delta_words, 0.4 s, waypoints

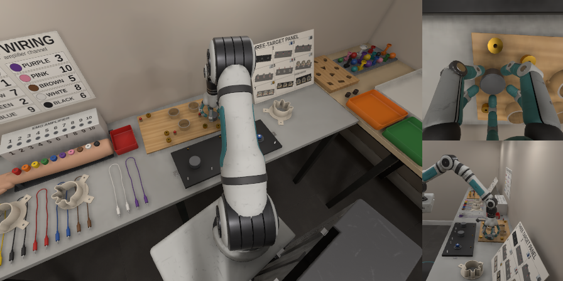R 11 779 741, 0 100 0, -88 0 48, 58, tips 0 -37 146, 35 -11 146, 22 30 147, -22 30 146, -35 -11 146. Base. Head -37 54. Camera 816, 0 81 59, 100 0 0

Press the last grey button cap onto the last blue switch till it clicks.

R down 4 tipaway 0 close 3t500503500i498500500m498498500r502498500l503500500 B500500500 E501499
